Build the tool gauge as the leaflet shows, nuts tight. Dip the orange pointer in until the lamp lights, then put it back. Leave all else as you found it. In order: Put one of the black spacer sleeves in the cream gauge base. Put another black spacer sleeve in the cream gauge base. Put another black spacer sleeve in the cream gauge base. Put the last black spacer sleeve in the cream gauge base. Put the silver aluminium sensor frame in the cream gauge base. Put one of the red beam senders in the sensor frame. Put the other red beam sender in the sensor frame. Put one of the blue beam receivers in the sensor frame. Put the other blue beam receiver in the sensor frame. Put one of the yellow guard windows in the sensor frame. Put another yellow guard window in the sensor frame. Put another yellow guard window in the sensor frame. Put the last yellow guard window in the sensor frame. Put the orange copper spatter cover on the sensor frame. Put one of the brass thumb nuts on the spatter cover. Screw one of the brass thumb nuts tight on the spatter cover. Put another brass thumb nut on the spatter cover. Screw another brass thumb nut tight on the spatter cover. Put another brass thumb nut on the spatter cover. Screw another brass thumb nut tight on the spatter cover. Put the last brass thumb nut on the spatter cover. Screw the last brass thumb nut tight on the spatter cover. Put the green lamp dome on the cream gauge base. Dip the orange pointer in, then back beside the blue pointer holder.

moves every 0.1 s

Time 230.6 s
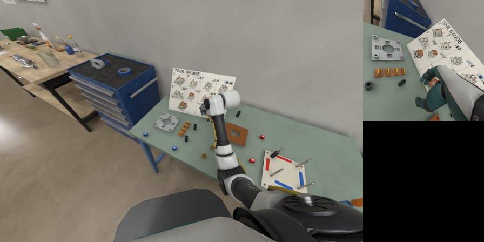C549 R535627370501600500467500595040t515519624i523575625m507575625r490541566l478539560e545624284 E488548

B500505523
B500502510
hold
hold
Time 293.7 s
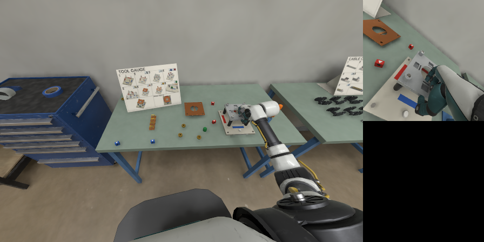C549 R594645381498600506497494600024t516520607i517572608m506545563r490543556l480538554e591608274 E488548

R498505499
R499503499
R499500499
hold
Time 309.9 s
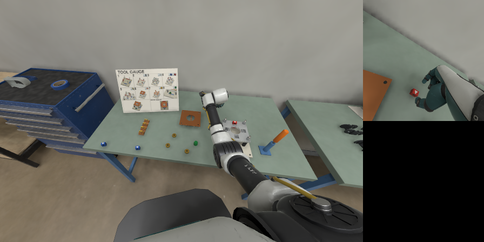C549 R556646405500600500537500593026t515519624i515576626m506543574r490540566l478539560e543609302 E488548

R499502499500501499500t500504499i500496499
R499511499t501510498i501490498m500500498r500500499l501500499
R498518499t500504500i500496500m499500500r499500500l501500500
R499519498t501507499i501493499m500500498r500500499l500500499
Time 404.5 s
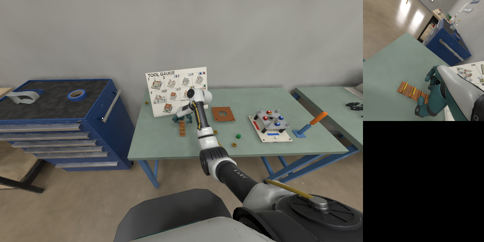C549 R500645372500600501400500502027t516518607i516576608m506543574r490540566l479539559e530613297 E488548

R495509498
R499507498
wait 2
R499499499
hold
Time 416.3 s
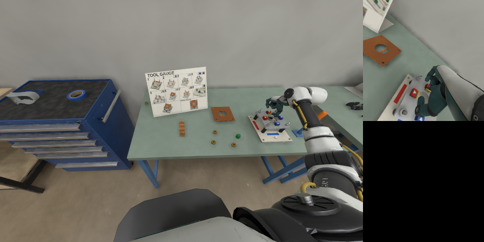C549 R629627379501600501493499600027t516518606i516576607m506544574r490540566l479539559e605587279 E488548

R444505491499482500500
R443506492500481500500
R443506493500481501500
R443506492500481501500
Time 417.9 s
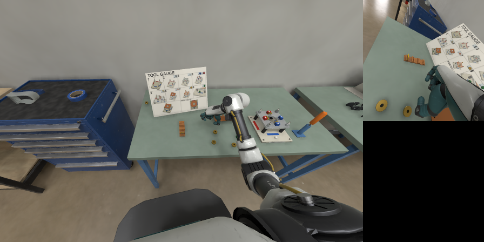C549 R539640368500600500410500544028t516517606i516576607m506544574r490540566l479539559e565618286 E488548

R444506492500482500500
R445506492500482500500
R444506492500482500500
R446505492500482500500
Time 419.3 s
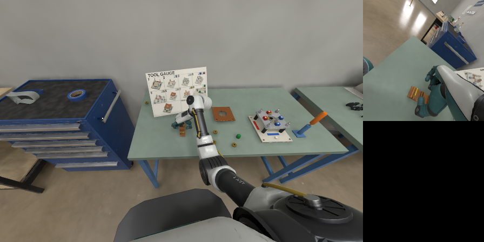C549 R500648363500600500400500501028t516517606i516576607m506544574r490540566l479539559e529618291 E488548

hold
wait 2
R499509498t501504500i501495500
R499518498t500502500i500498500
R500521498t500503499i500497499m500500497r500500497l500500498
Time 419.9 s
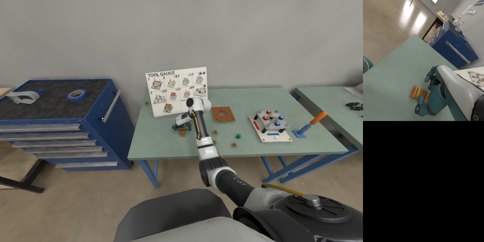C549 R500652363500600500400500501024t516520606i517573607m506544574r490540566l479539559e529619290 E488548

R500517499t500499500i500499500m500500501r500500501l500500501
R500514498t500501500i500497500m500500499r500500499l500500499
R499510498t500499500i500500501m500500502r500500502l500500501
R499505499t500503500i500497500m500500499r500500499l500500499
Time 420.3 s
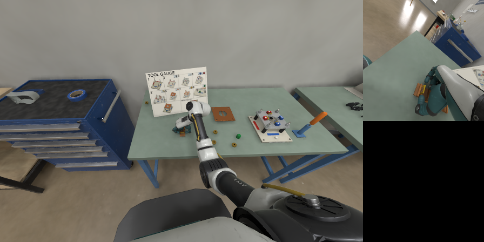C549 R500659363500600500400500501023t516520606i517572608m506543573r490540565l478539559e529620289 E488548

Rt500499500i500499500m500500501r500500501l501500501
Rt500502500i500497499m500500498r500500499l501500499
Ri500501500m500500501r500500501l500500501
Rl500500501
Rt501504500i500496500
Rt501504500
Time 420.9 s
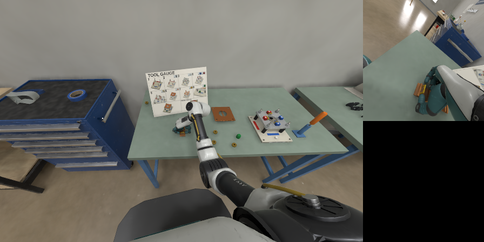C549 R500659363500600500400500501019t516523606i517570607m506543574r490540566l479539560e529620289 E488548

Rt501504500i501495500
Rt501503500i501496500
Ri500496500
Rt500502500i500496500
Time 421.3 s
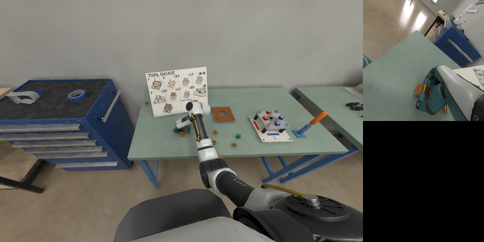C549 R500659363500600500400500501012t518527606i518564607m506543574r490540566l479539560e529620289 E488548

Rt500499500i500499500
Rt500501499i501498499m500500498r500500498l500500498
Ri500498499m500500497r500500497l501500497
Rt500504499i500497499m500500497r500500497
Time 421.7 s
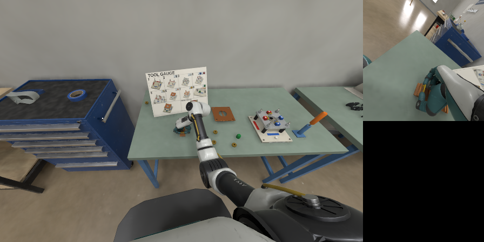C549 R500659363500600500400500501011t518527606i518563607m506543573r490540565l478539559e529620289 E488548

R499496499m500500497r500500497l501501497
R499492499m500500497r500500497
R499485499m500500497l500501498
R499478499i501496498m500500497r500501498l500501498
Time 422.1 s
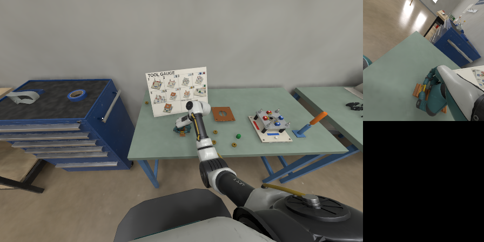C549 R500657363500600500400500501009t518529606i518563608m506544568r490540561l479540555e529620289 E488548

R503475502500502500500
R511476509500506501500
R520478517500511500500
R527480524500515500500
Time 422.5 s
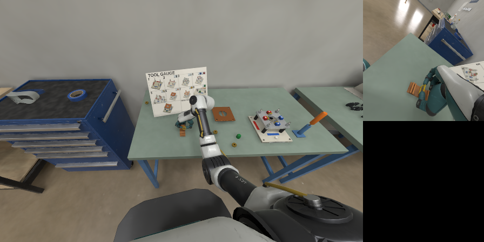C549 R503649366500600500400500506009t518529606i518563608m506544566r490541560l479541554e533618292 E488548

R530482527500518500500
R533483529500519500500
R534482530500520500500
R533482529500520500500
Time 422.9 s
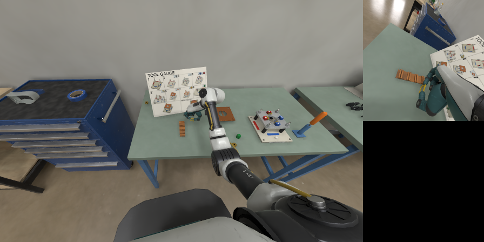C549 R518641379500600499406500534009t518529606i518563608m506544566r490541560l479541554e542614298 E488548

R533482529501519500500
R533482529501519500500
R532483528501519500500
R530484527501518500500
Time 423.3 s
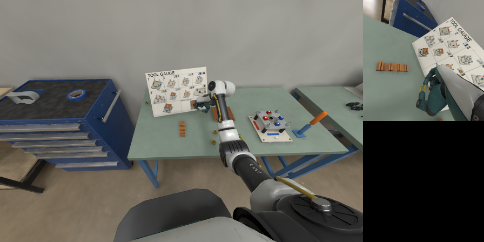C549 R531635391499600500419500558009t518529606i518563608m506544566r490541560l479541554e549608303 E488548

R528485525501517499500
R525485522500515499500
R523486520500514500500
R521487518501512500500
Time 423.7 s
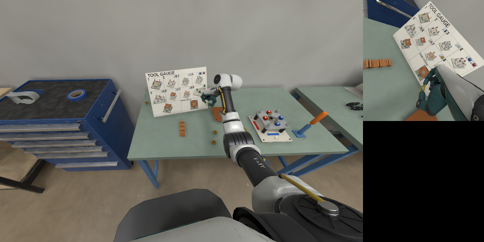C549 R542629401499600499433500575009t518529606i518563608m506544566r490541560l479541554e552601308 E488548

R518489515501511499500
R515491513500509499500
R512492511500508500500
R510492508501506500500
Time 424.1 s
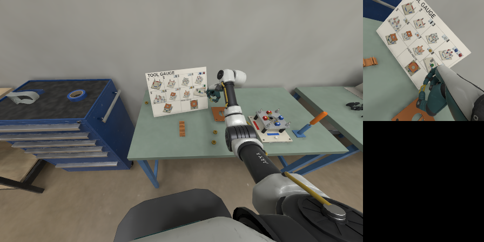C549 R549626407499600499444500583009t518529606i518563608m506544566r490541560l479541554e553595312 E488548

R508494506501505500500
R506495504501504499500
R503496502
R500497500500501500500
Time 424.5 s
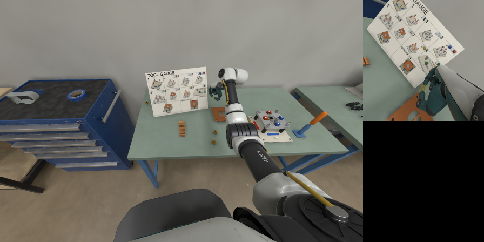C549 R552625409500600500449499586009t518529606i518563608m506544566r490541560l479541554e553593313 E488548

hold
hold
hold
B501499497
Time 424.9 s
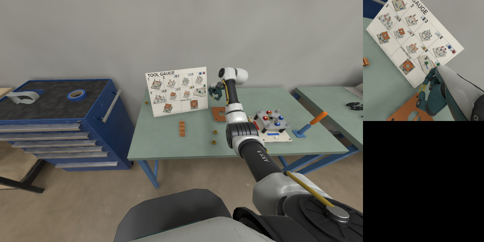C549 R552625409499600500449500586009t518529606i518563608m506544566r490541560l479541554e553593313 E488548

B504497486
B509493472
B514489459
B518486447
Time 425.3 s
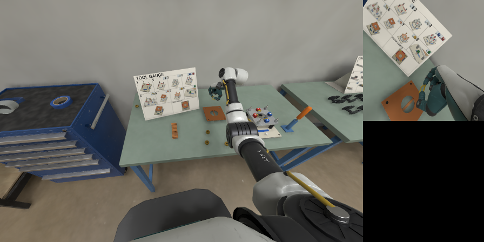C549 R553625410500600500449500586009t518529606i518563608m506544566r490541560l479541554e554593314 E488548

B520484438
B522482432
B523481428
B523481428
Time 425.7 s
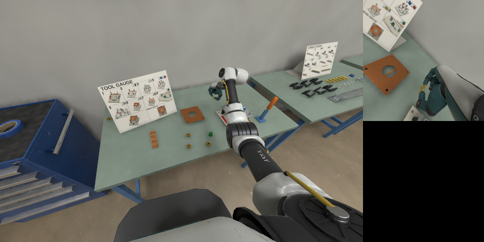C549 R552625409499600500449500586009t518529606i518563608m506544566r490541560l479541554e551593313 E488548

B522482431
B520483438
B517486449
B513490460
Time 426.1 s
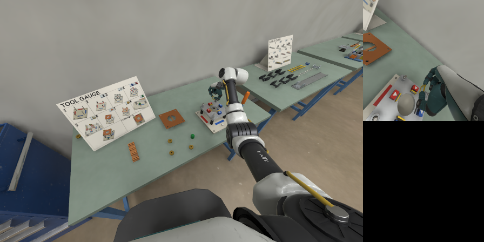C549 R552625409499600500449500586009t518529606i518563608m506544566r490541560l479541554e553593312 E488548

B508494474
B503497489
hold
hold
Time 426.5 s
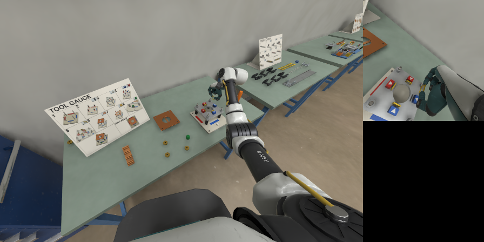C549 R552625409499600500449499586009t518529606i518563608m506544566r490541560l479541554e553594313 E488548

hold
hold
R501502499
R502505498
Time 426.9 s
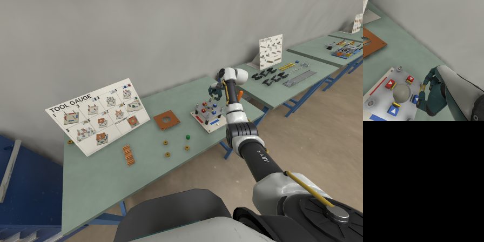C549 R552626409499600500449500586009t518529606i518563608m506544566r490541560l479541554e553593313 E488548

R503511497
R504514497500501499500
R504517497
R504517497
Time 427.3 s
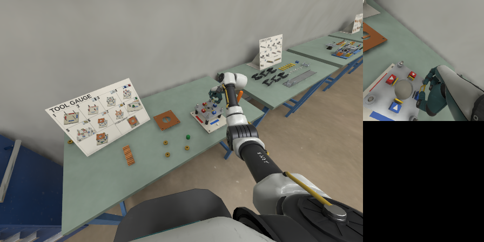C549 R554632409500600500450500587009t518529606i518563608m506544566r490541560l479541554e554595312 E488548

R503516497
R502513498500501500500
R500509498
R499506498
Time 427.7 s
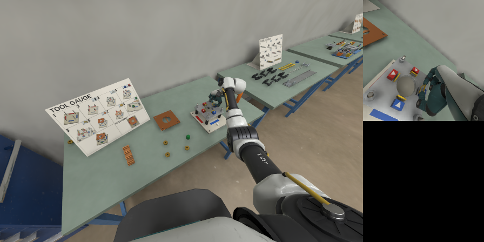C549 R555638408500600500451500587009t518529606i518563608m506544566r490541560l479541554e554596311 E488548

hold
R499500499
R499498499
hold
hold
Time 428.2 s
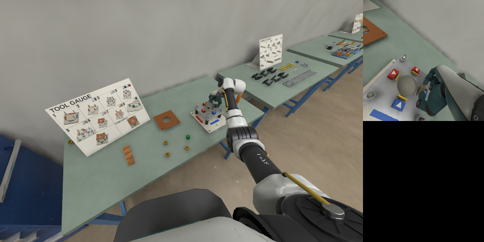C549 R555639409500600500451500587009t518529606i518563608m506544566r490541560l479541554e554597311 E488548

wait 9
R500498498501500501500
R500499497502499501500
R500501497502499502500
R499501497502500502500
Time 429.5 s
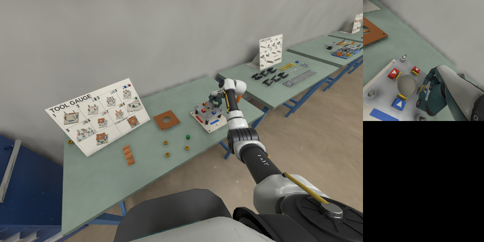C549 R555639408499600501450498587009t518529606i518563608m506544566r490541560l479541554e555598310 E488548

R499501497502500502500
R499500498
R499500499
R499501498
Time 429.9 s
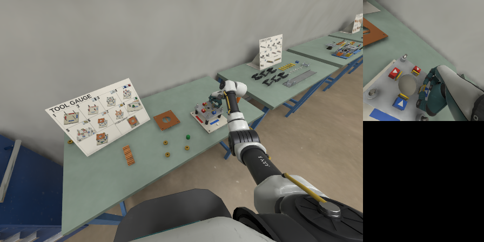C549 R555640408497600503450496586009t518529606i518563608m506544566r490541560l479541554e556599309 E488548

R499501498
R500500498
R500501498499500500500
R499501499498500499500
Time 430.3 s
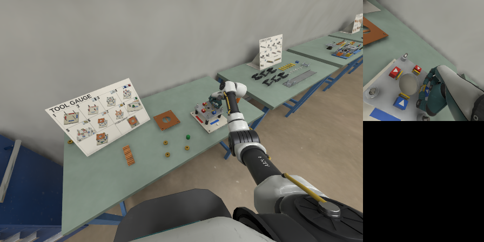C549 R555641408497600503450496586009t518529606i518563608m506544566r490541560l479541554e556599309 E488548

R498501499497500498500t499501499m500501500r500501499
R498501499
R499500499499500499500
hold
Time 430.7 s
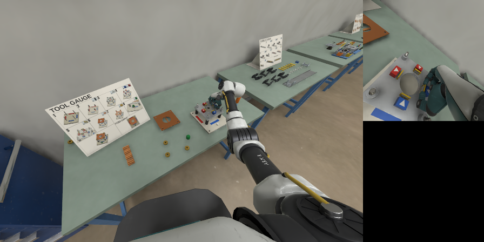C549 R555643408498600500450499587010t517529606i518563608m506544566r490542559l479541553e555597310 E488548

hold
hold
Ri500498499
R499497498t500500501i500499500
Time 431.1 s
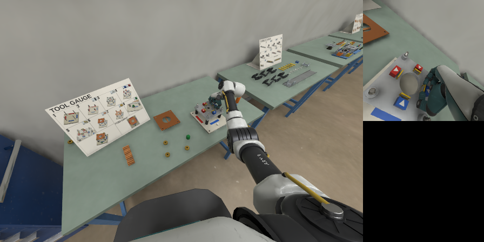C549 R555643408498600500450499587010t517529606i518564608m506544566r490542559l479541553e555597310 E488548

R499496498t500498500i500502500
R499495499t500495500i500504500
R499492499t499493499i499508499m500500502r500500502l500500501
R499489498i499506500m500499505
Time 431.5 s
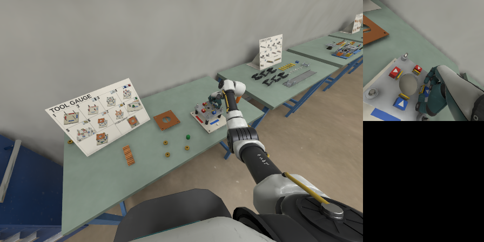C549 R555641408498600500450499586019t517523606i517570607m506544568r490542560l479541554e555597310 E488548

R500484498t500498500m500499505l500499502
R500481498500500499500m500500505r500500502
R499480499m500500503l500500502
R498483498r500500502l500500502
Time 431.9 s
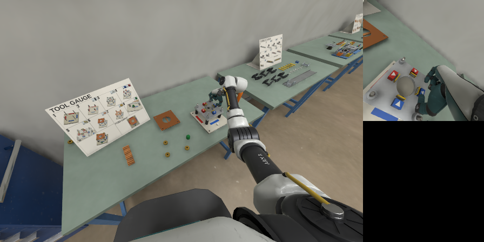C549 R555634408499600500450500586020t517522606i517572608m506544573r490542562l478540556e555597311 E488548

R499486498501500499500m500500501r499500502
R499489499l500500502
Rr500500502
R499496499
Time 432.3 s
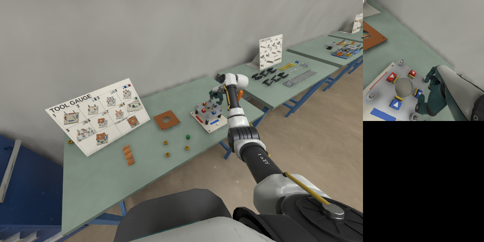C549 R555631408500600501450499587020t517522606i517572608m506544574r490541565l478540558e555596311 E488548

Rr500499501
Rr500499501l501499501
hold
Rt500500501i500501502m500500501
Rt501495509i500508511m499501512
Rt501483516i501521516m498513533
Rt501473515i503528512m499544546
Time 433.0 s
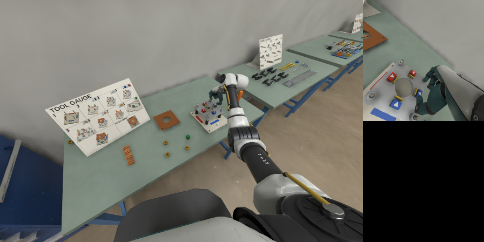C549 R555631408500600501450499586033t518516616i517583620m505545590r490540566l479539559e555596311 E488548

Rt501472507i506523505m501557536
Rt498484501i506511500m502545515
Rt497493499i504504500m502524501
Rt497498499
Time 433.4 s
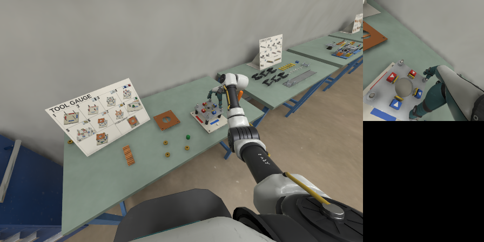C549 R555631408500600501450499586096t516489624i523606624m506603626r490540566l479539559e555596311 E488548

hold
hold
R500489496500498499500t500513501i500485501m500487500
R501481493500495499500t500515501
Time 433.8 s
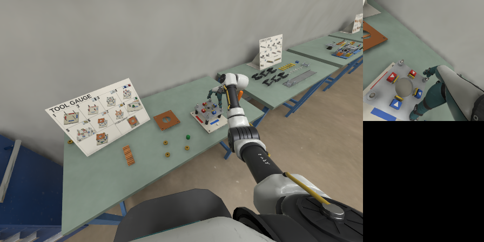C549 R555630408500600500449500586096t515490623i524601625m507603625r490540566l479539559e555596311 E488548

R503482488500489498500t500513501i500488500m500488500
R506491483499484496500i500489500m500488500
R507498480499482495500i500495500m500488500
R507498480499481496500t500502498i500495500m500495500
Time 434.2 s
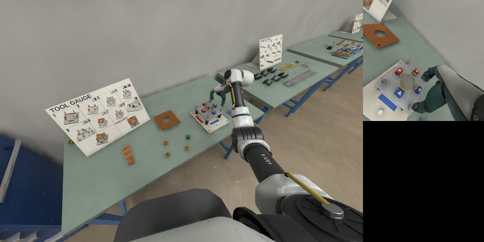C549 R557626402505600500433503575066t515504625i524585626m507585625r490540566l479539559e559596310 E488548

R507498480499481496500t500508500i500496500m500496500
R506498481498482496500t500504500
R505499483498485496500t500503500
R504498486499488497500
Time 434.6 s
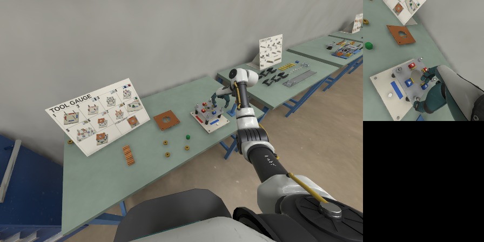C549 R560626395511599501418508556057t515510625i524581626m507582625r490540566l479539559e563597309 E488548

R502498490499492498500t500506500i500497500m500497500r500500498l500500499
R501498493499495499500t500501500i500499500m500499500r500499500l501500500
Rt500506500i500498500m500497500r500500499l500500499
Rt500500499i500502500m500501500r500500501l500500501
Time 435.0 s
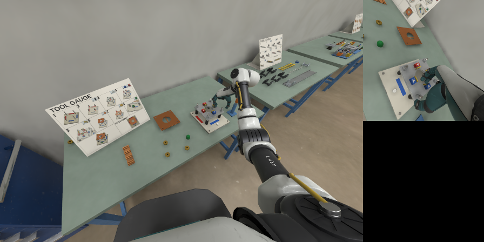C549 R561626392512599501413511549051t515513625i524579626m507580625r490540565l479539559e564597308 E488548

Rt500499500
Rt500498500
hold
B500500503
B501500513
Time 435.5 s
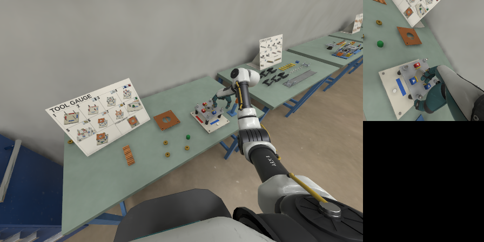C549 R561626392512599501413511549053t515513624i524581626m507581625r490540566l479539560e564597308 E488548

B503500528
B505501542
B506501554
B506501563
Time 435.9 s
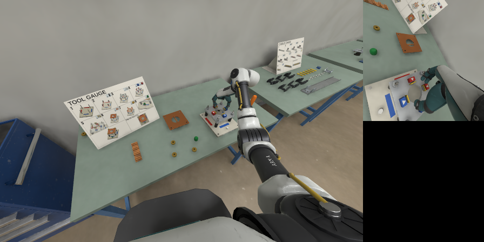C549 R561626393512599501413510549053t515513624i524581626m507581625r490540566l479539560e563597309 E488548

B507501569
B507501571
B507501570
B507501568
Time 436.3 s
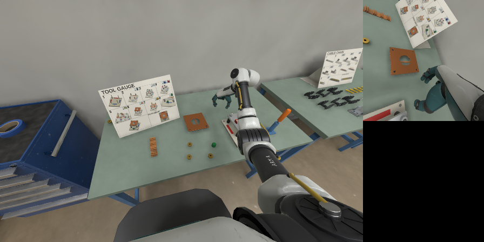C549 R561626392512599500413511549053t515513624i524581626m507581625r490540566l479539560e564597308 E488548

B506501560
B505501550
B504500537
B503500524
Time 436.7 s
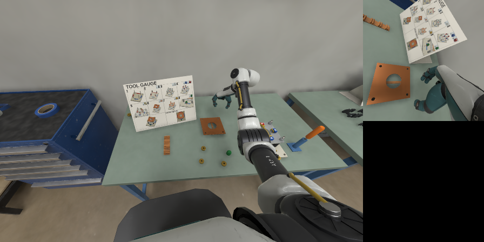C549 R561626392513599500413511549053t515513624i524581626m507581625r490540566l479539560e564597308 E488548

hold
hold
hold
hold
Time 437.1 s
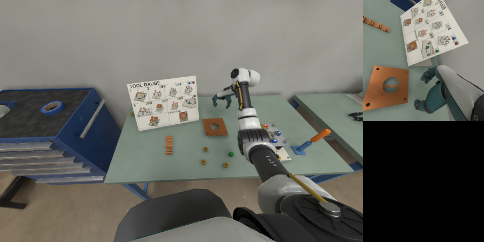C549 R562626392513599501413511549053t515513624i524581626m507581625r490540566l479539560e564597308 E488548

hold
R499499499
R501503495500496499500
R502508490499491498500
